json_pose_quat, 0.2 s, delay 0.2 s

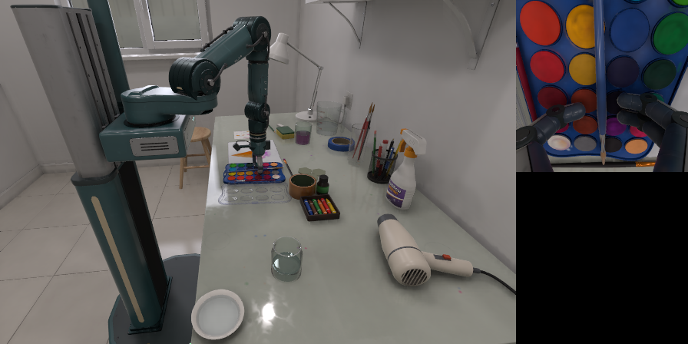R 367 130 11, 0 0 -100, -4 100 0, 29, tips 0 -23 109, 10 21 109, -10 21 110. Camera 281 -742 495, 8 87 -49, 99 -11 -2
{"arm": {"position": [0.367, 0.130, 0.011], "rotation": [0.000, -0.018, 1.000, -0.001], "gripper": 0.029, "thumb": [0.000, -0.023, 0.109], "index": [0.010, 0.021, 0.109], "middle": [-0.010, 0.021, 0.110]}}

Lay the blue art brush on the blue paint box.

{"arm": {"position": [0.367, 0.131, 0.015], "gripper": 0.031, "thumb": [0.000, -0.023, 0.108], "index": [0.010, 0.022, 0.109], "middle": [-0.010, 0.022, 0.109]}}
